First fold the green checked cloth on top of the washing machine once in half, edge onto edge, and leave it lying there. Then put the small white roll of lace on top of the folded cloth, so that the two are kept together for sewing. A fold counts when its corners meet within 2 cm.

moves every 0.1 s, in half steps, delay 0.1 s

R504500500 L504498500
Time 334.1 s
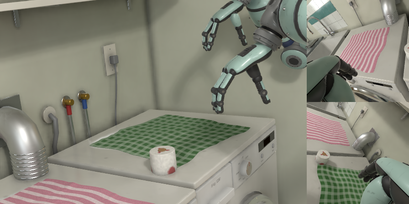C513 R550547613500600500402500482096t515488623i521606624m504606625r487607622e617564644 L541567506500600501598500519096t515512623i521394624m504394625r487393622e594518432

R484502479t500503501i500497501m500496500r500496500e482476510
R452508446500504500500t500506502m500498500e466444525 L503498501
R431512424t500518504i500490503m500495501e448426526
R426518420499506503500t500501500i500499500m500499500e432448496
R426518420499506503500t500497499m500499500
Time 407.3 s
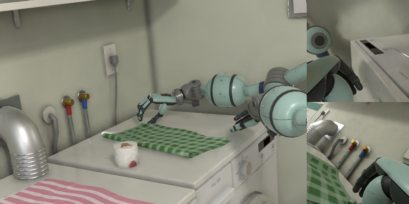C513 R479615671436576493425435486022t515528625i521566626m504565626r487566622e600588639 L555610601435554553436497424025t515473624i521433625m504434625r487433622e590576480

R514460508503502489500t500500499 L530456401502496492500
R507450501503502485500t500501500 L521460397504492486500
R502444495503500485500t500502500 L517464397505490479500
R496446489502500483500 L509468397506486474500
R495460487501502486500 L502472396509482470500
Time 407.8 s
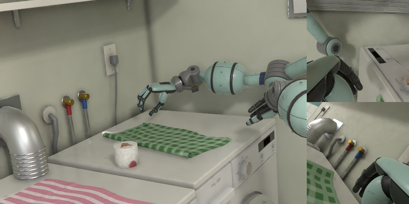C513 R481605673444583495418444485023t515527625i521566626m504565626r487566622e601582645 L561599575437559551441505420025t515473624i521433625m504434625r487433622e592575454

R500476491 L496476397509482467500
L492482402508482468500
R508500498500500500500 L486484407508480468500
R507500501 L480488410509480466500
L476490415509482466500
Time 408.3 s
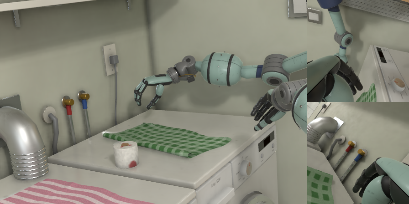C513 R480600671450586495415450485022t515528625i521566626m504565626r487566622e600578646 L559593548447571546459526412025t515473624i521433625m504434625r487433622e600573430

L473492417508482468500
L472494424508482473500
L479498441506486478500
L490498469502492487500
hold
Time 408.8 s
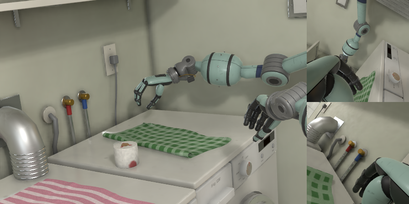C513 R479600671450586495415450485022t515528625i521566626m504565626r487566622e599578646 L553592528461580545482541411025t515473624i521434625m504434625r487433622e609573417

hold
hold
hold
hold
hold
L505498504
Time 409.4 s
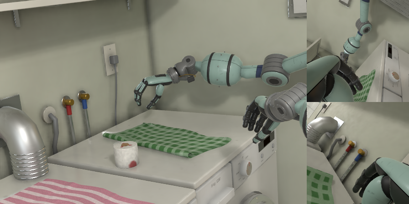C513 R479600671450586495415450485022t515528625i521566626m504565626r487566622e599578646 L552592527462581544484541410025t515473624i521433625m504434625r487433622e609573417

hold
hold
hold
R507504496512494498500t500498500i500502500m500502500r500502500
R505510497527488495500
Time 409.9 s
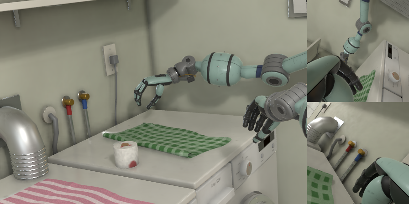C513 R479601671451587497415451482023t515528625i521566626m504566626r487566622e599577645 L552592527462581544484541410025t515473624i521433625m504434625r487433622e609573417

R504514495533488493500
R506514494532488496500
R507514496532486496500
R505514497533486493500
R504514495533488493500
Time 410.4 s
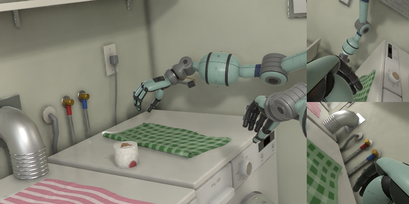C513 R479605671454587516416463461026t515526625i521568626m504567626r487568622e598577645 L552592527462581544484541410025t515473624i521433625m504434625r487433622e609573417

R504514495531488494500
R507514496531486494500
R507514496531486494500
R507514496532488496500e478494485
R505514497532488496500e477494483
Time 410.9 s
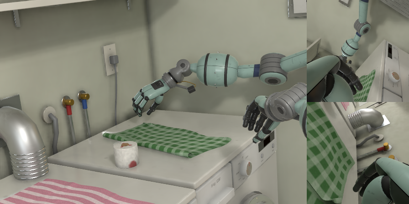C513 R479609671456582538420484442026t515526625i521568626m504567626r487568622e597576645 L552592527462581544484541410025t515473624i521433625m504434625r487433622e609573417

R506514499533486493500
R505514497531488494500
R505508497519492497500
hold
hold
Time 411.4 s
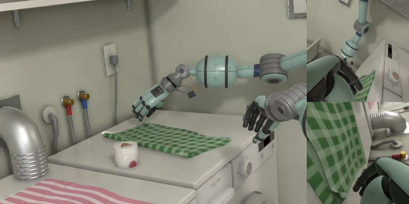C513 R478612672456574550425500433026t515526625i521568626m504567626r487568622e597576645 L552592527462581544484541410025t515473624i521433625m504434625r487433622e609573417

hold
hold
hold
R506500499
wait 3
R508510498
R508520498
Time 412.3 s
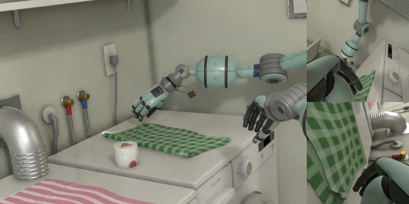C513 R478612671456574550425500433026t515526625i521568626m504567626r487568622e597576644 L552592527462581544484541410025t515473624i521433625m504434625r487433622e609573417

R508524498
R507518501
R507512501
hold
hold
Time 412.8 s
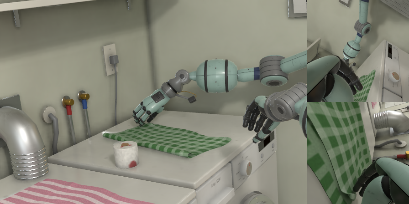C513 R478617671456575550425500433026t515526625i521568626m504567626r487568622e597578643 L552592527462581544484541410025t515473624i521433625m504434625r487433622e609573417

Rt500503500i500498500m500498500r500498500
Rt500507500i500494500m500494500r500495500
hold
R509496500t500506500i500494500m500494500r500495500
Rt500505500i500494500m500494500r500495500
Rt500505500i500494500m500494500r500495500
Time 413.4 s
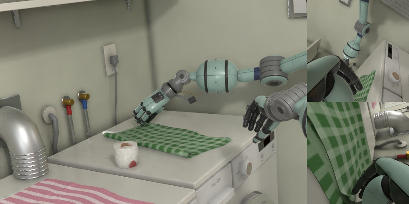C513 R478617671456574550425500433014t515533625i521562626m504561626r487563622e597578643 L552592527462581544484541410025t515473624i521433625m504434625r487433622e609573417

Rt500505500i500494500m500494500r500495500
Rt500506500i500493500m500494500r500495500
Rt500506500i500493500m500494500r500495500
Rt500506500i500493499m500494500r500495500
Rt500507499i500493498m500494499r500495500
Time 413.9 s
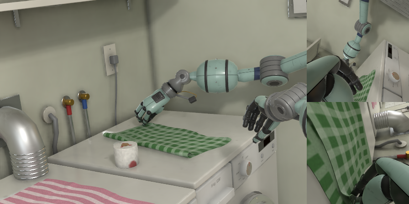C513 R479617671456574550425500433000t515540625i522553627m504551626r487554622e597578643 L552592527462581544484541410025t515473624i521434625m504434625r487433622e609573417

Ri499495498m500499499r500494500
Rt502518493i498487495m500496497r500495500
Rt504531485i497480491m501492495
Rt506540478i497475488m501489494
R507498501t507537479i497477488
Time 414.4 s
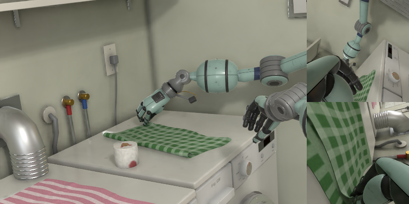C513 R479617671456574550425500433000t513542625i521550625m504548625r487547622e597578643 L552592527462581544484541410025t515473624i521433625m504434625r487433622e609573417

Rt507535481
R508498502
R510498501
R510498501
hold
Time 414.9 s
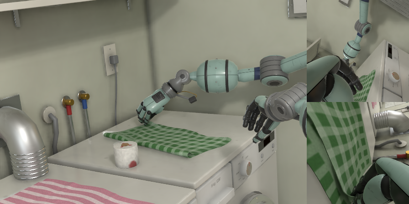C513 R479617672456574550425500433000t513545624i522549625m507551626r487547622e597578644 L552592527462581544484541410025t515473624i521433625m504434625r487433622e609573417

R507498501
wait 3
Rt507533481
R509496500
R509490504
R510484510
